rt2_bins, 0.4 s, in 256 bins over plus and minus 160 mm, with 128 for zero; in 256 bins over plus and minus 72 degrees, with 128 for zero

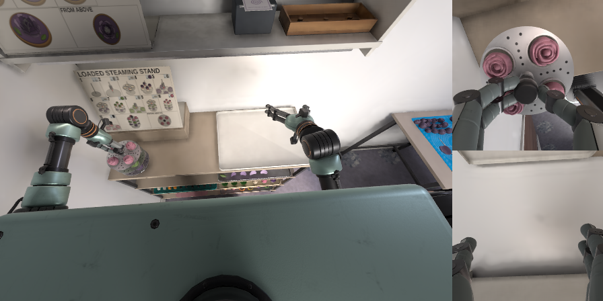R 500 -269 1199, 91 0 -42, 0 100 0, 126, tips 0 -75 146, 12 74 147, -12 74 147. L 453 473 1040, 0 0 -100, -26 -97 0, 20, tips 0 19 145, 12 -18 146, -12 -19 146. Base. Camera 114 -3 1658, 43 -3 -90, -7 -100 0

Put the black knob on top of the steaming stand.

0 128 128 128 128 128 128 0 128 128 128 128 128 128 128 128 128 128 128 126 128 128 128 243 128 128 128 128 128 128 128 128 128 128 128 128
